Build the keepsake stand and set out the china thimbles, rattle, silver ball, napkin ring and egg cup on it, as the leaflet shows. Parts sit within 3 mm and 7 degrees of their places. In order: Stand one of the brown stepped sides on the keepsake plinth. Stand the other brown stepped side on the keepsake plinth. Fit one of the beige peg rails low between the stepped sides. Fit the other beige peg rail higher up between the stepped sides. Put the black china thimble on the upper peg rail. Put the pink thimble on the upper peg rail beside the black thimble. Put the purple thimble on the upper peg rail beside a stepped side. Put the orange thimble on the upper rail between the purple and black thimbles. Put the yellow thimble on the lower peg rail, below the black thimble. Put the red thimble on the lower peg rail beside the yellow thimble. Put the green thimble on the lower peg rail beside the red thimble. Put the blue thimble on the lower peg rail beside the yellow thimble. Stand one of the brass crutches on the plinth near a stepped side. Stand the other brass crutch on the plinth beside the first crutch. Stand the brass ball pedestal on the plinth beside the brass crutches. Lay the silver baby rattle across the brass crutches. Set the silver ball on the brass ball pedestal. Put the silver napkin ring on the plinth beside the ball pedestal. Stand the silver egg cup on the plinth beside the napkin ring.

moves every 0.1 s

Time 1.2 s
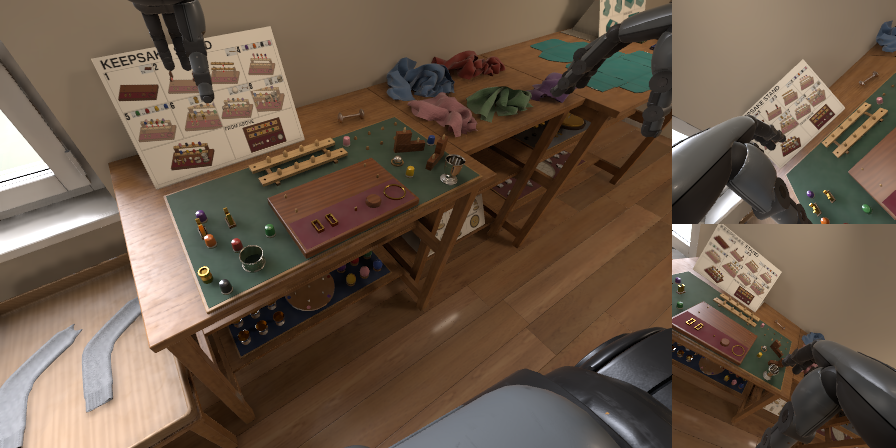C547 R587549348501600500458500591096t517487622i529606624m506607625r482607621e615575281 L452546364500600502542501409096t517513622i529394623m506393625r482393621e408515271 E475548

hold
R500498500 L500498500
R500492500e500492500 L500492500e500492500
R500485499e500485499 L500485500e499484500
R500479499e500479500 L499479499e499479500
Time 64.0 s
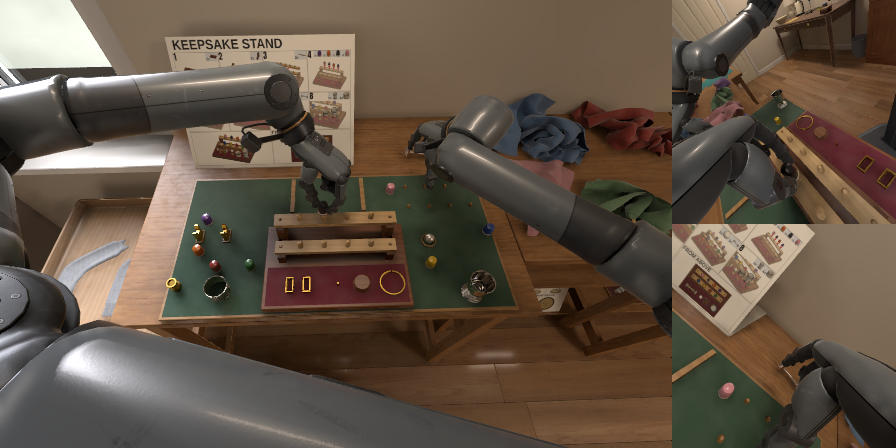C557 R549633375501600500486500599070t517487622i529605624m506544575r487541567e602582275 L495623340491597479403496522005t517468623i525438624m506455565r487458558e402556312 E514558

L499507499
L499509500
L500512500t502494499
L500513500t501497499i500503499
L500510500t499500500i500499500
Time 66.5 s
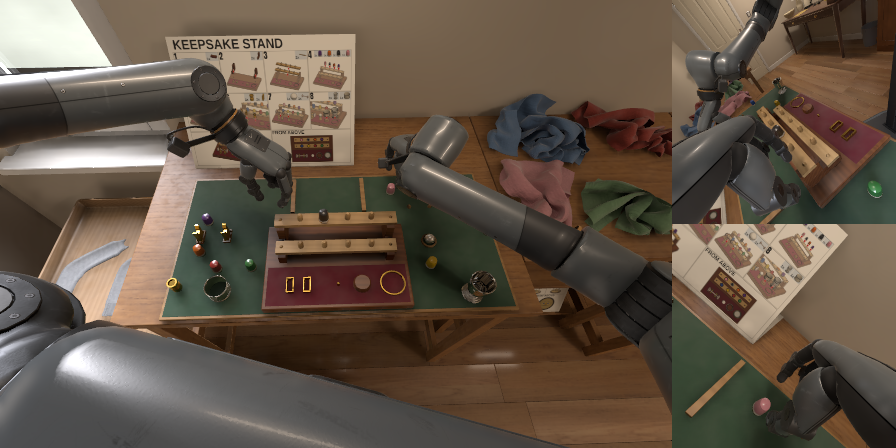C557 R535641374501600500486500599022t517520624i526574625m506544575r487541567e594588278 L467625345497599487401499514016t517476623i525432624m506457575r487460566e389548297 E514558

R500501500t500503499i499493498m500500497r500500498 L451513509504497499500
Rt500501500i500497500m500500499r500499500 L451514509504497499500
Rt500504500i500498500m500500501 L451515508504496499500
Rt500502500i500498500m500500501 L451515508504496499500
Ri500499500m500500501 L453515508504497499500
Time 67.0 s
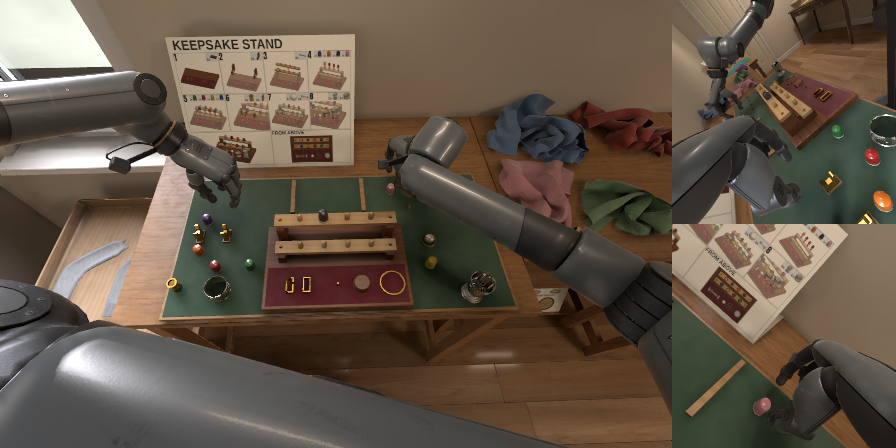C557 R535642374501600500486500599018t517522623i526569625m506544575r487540567e594588278 L440632350500600495400500508016t517476623i525432624m506457575r487460566e384543287 E514558

Ri500501500 L457517508504497499500
Ri500501500 L465518506503497499500
L477518504
L489516502
R500500500 L497509500
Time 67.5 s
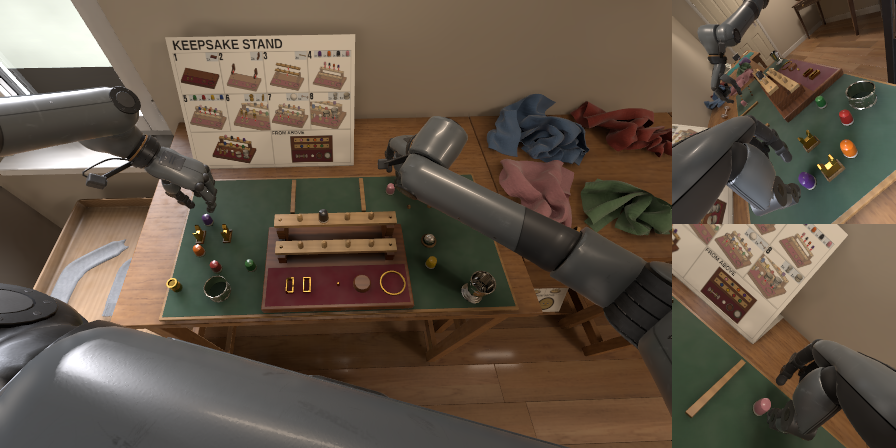C557 R535642374501600500486500599018t517523623i526570625m506544575r487540567e594588278 L427641352502600498400502505016t517476623i525432624m506457575r487460566e383545286 E514558

L499503499501500501500
hold
hold
R500507499
R499515499
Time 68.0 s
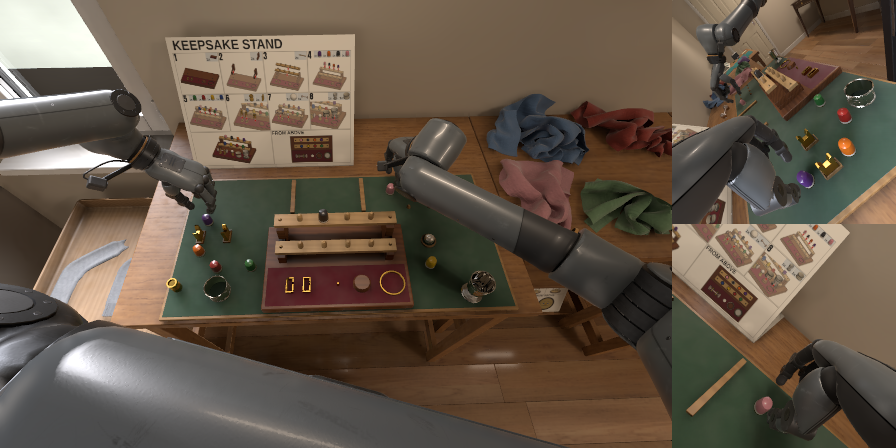C557 R534644373501600500486500599018t517523623i526570625m506544575r487540567e593589278 L426642352501600499400501505016t517476623i525432624m506457575r487460566e383545286 E514558

R499519499
R500519499t500502500i500498500
R500515499t500504500i500496500
R500510499i500496500
R501505500t500504500i500496500
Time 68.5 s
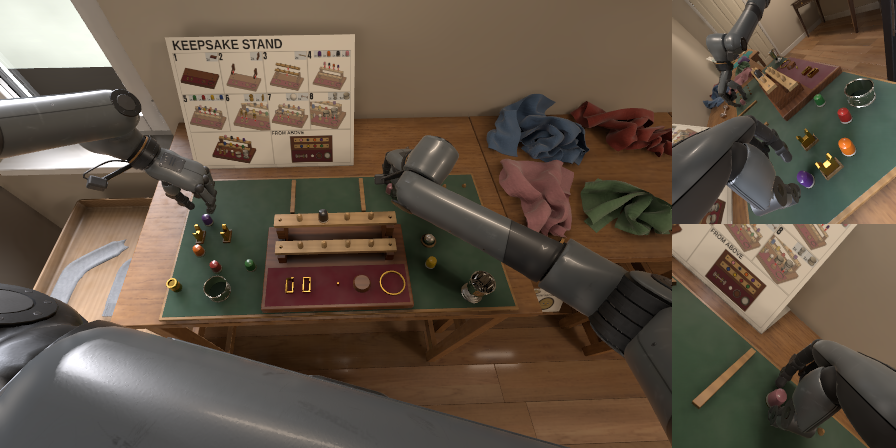C557 R534652373501600500486500599012t517526623i525566625m506544575r487540567e591592277 L426642352501600499400501505016t517476623i525432624m506457575r487460566e383545286 E514558

Rt500503500i500496500
R500500500500501500500t500503500i500496500
Rt500503500i500495500
Rt500504500i500495500
Rt499500500i500499500
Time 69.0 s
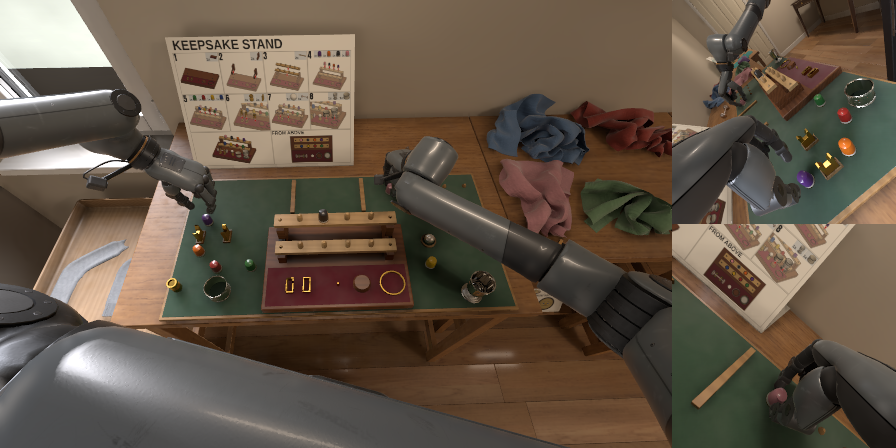C557 R534652373501600500487500599007t517529624i525562625m506544575r487540567e591592277 L426642352501600499400501505016t517476623i525432624m506457575r487460566e383545286 E514558

Rt500504499i500496498m500500498r500501499
Rt501506498i500494497m500500497r500500497
R501498500t501507498i499493498m500500497
R500491500m500500497r500500497e505494503
R500481500m500500497r500500497 Le501498502
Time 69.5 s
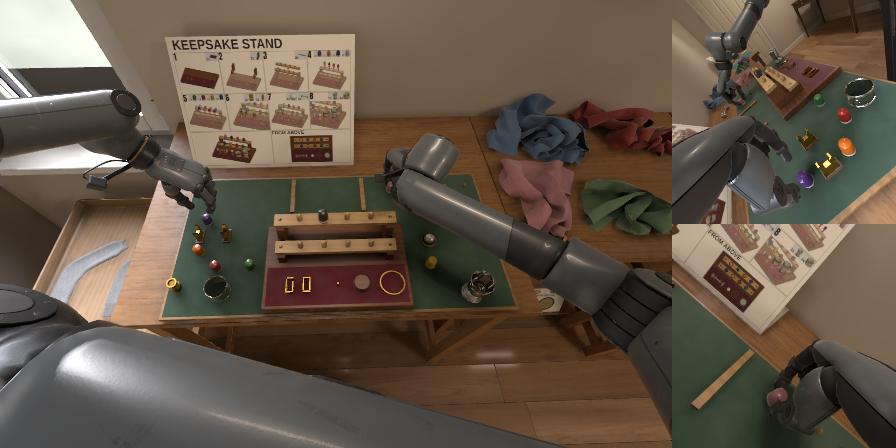C557 R534649373501600500487500599005t517530623i525561625m506544571r487540563e592591277 L426641352501600499400501505016t517476623i525432624m506457575r487460566e383545286 E514558

R500469500m500500497r500500497
R498460499t501506499m500500497r500500497
R491454495
R481454489m500500497r500501498
R471463482
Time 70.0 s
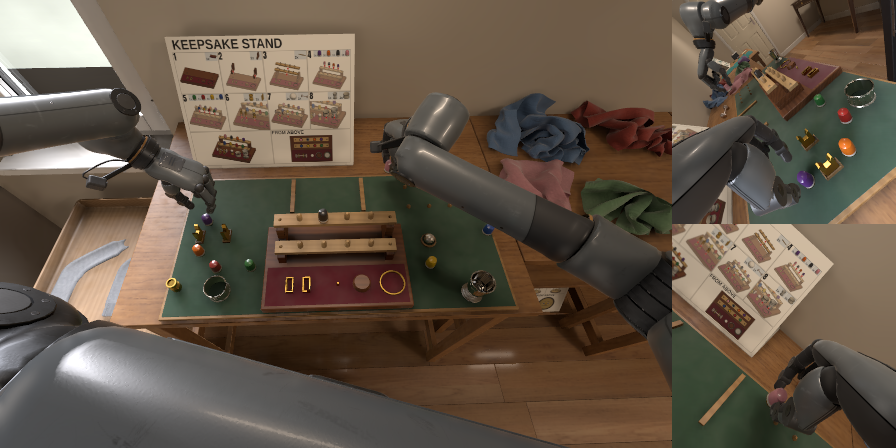C557 R529626370501600501487499599005t517530623i525561625m506544566r487541559e595585280 L426641352501600499400501505016t517476623i525432624m506457575r487460566e383544286 E514558

R463473476
R458482472r500501499e488500509
R455487469e484501510
R454491469
R454493469
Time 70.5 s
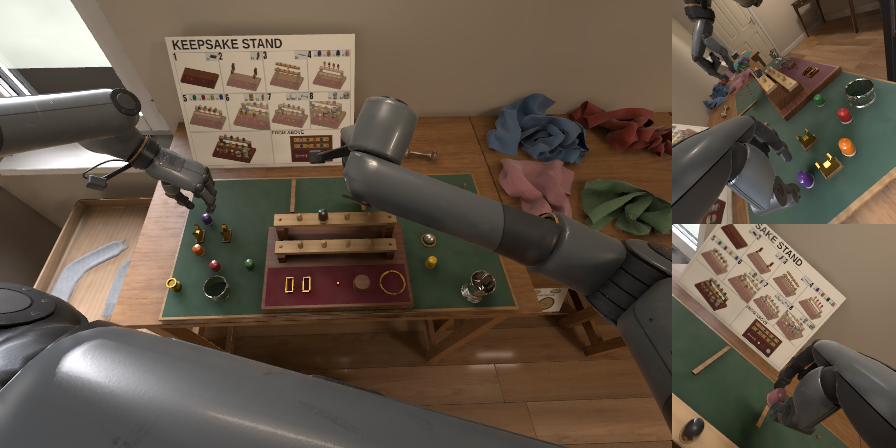C557 R505618354501600500487500599005t517530623i525561625m506544566r487542558e588586284 L426641352501600499400501505016t517476623i525432624m506457575r487460566e383544286 E514558

R454497469
R457500470
R460502472500499500500
R467504477
R478509485e485502503
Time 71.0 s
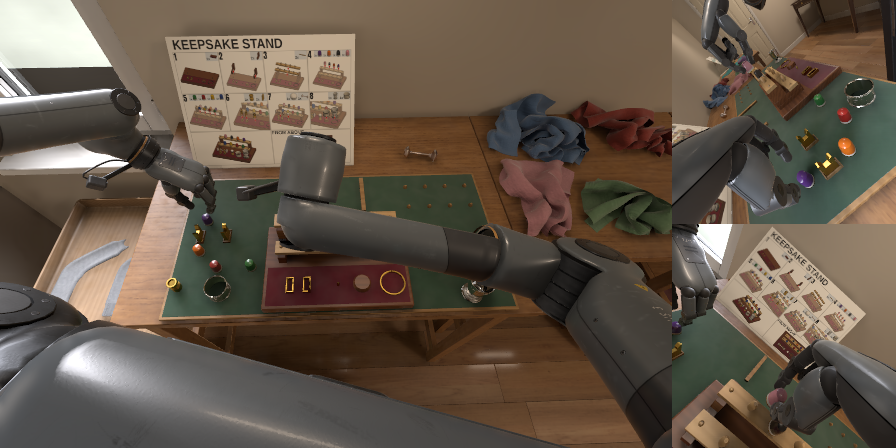C557 R484619339501600501487500599005t517530623i525561625m506544565r487542558e574590287 L426641352501600499400501505016t517476623i525432624m506457575r487460566e383544286 E514558

R489512492
R496508497
hold
hold
hold
R501502500 L501506499
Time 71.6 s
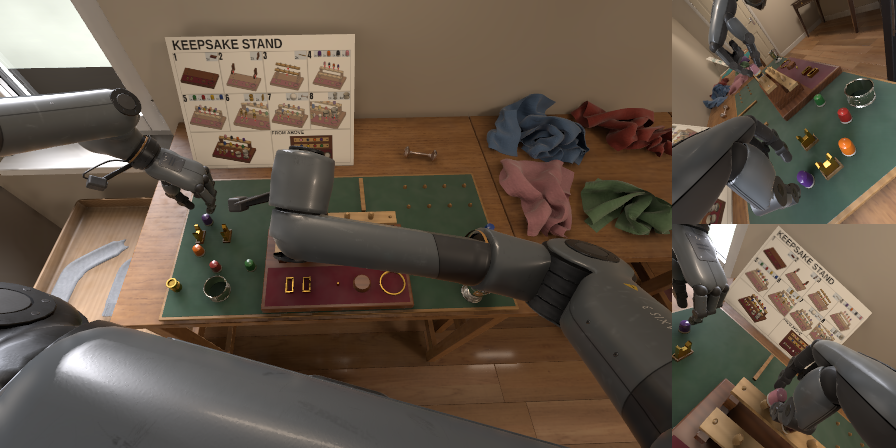C557 R482622338501600500487500599005t517530623i525561625m506544565r487542558e572590287 L426642352501600499400501505016t517476623i525432624m506457575r487460566e383544286 E514558

R501505500 L501514499
R501506500 L501518498500499499500
R500506500 L501518498t500498500i500501500
R500509499 L501514499500500500500t500496500i500503500
R500513499t502505499i500495499 L501510499t500496500
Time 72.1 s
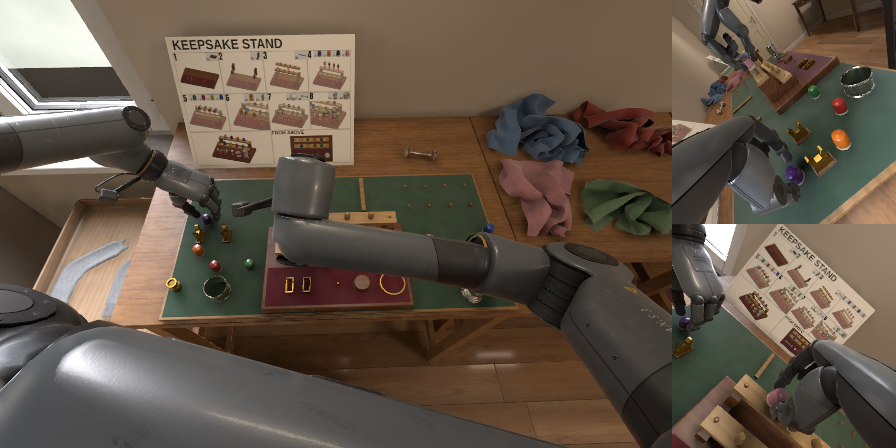C557 R483626338501600500486500599005t517530623i525561625m506544565r487542558e572592286 L427650351502600499400502504014t517475623i525433624m506457575r487460566e384550288 E514558

R501511500t501502500i500498500 L500505500t500496500i500503500
R501507500t500499500i500501500 Lt500497500i500503500
R500503500t499499500 Lt500497500i500503500
R500501500t499498500i500502500 Lt500497500i500503500
Rt500498500i500503500 Lt500497500i500503500
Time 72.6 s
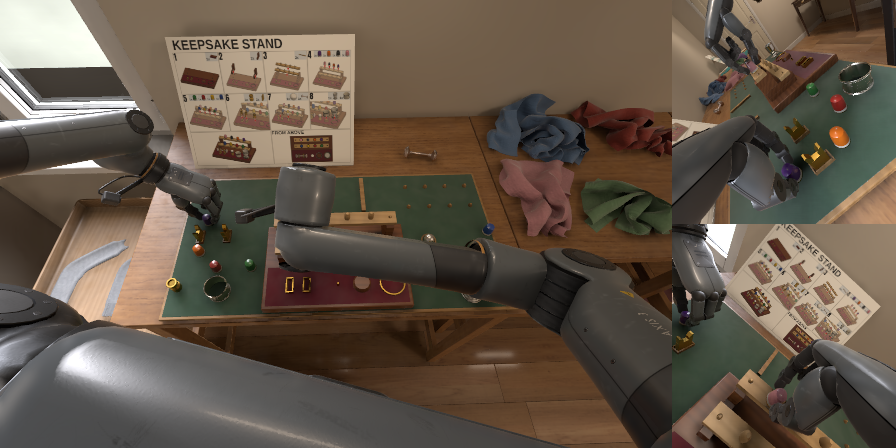C557 R483629338501600500487500599008t516528624i525562625m506544565r487542558e572593285 L427651352502600499400502504006t517470623i525437625m506457575r487460566e384551288 E514558

Rt500494500i500506500m500500501r500500501 Lt500499500i500504500
Rt500496500m500500505r500499505 Lt500498499i500502499
Ri500504500m500500506r500498506 Lt500494498i499505498m500500497r500500497
Rm500500506r500499505
R500498500m500500504r500500504 L500499500t501494499m500500497r500500497
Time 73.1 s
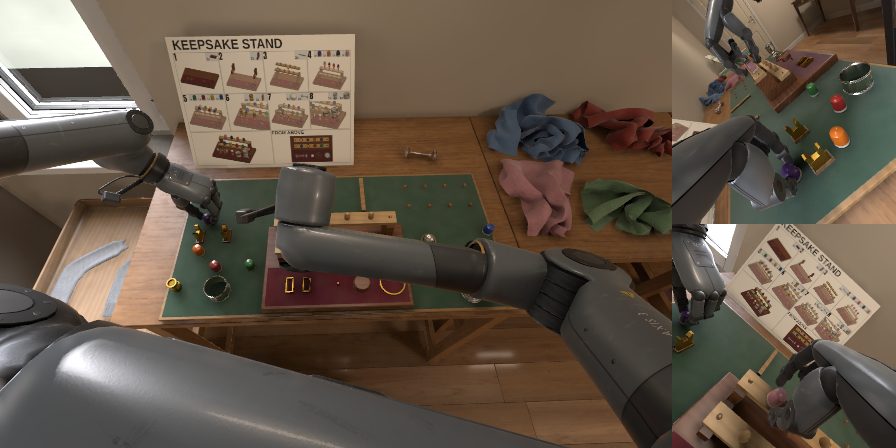C557 R483629338501600500487500599015t516524624i525569625m506544572r487540564e572593285 L427651351502600499400502504004t516468623i525438624m506456573r487460564e384550288 E514558

R500491500m500500503 L500492500m500500497r500500497
R500482501r500500502 L501482500m500500497
R503470503 L501472499m500500497r500500497
R509464507500498498500e505485510 L504464499
R523473516502496496500e516482508 L512459499m500500497r500499498
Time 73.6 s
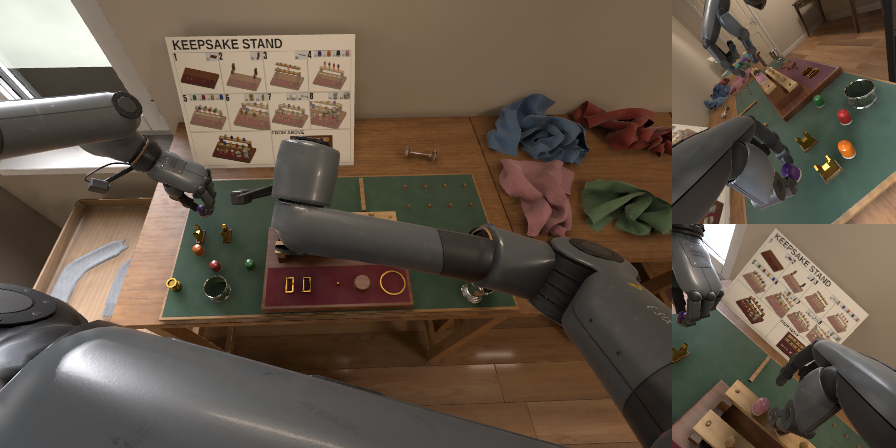C557 R485618340502600501485500599016t516524624i526569625m506544574r487540567e573589288 L428640351501600499400501504004t516468623i525438624m506456568r487460560e383543285 E514558

R538487523503494494500 L521458498
R548499520503493493500 L533464496
R552507513504492492500 L543473495m500499499r500499499
R553512503505492492500 L548481493
R551515494504492492500 L549487493
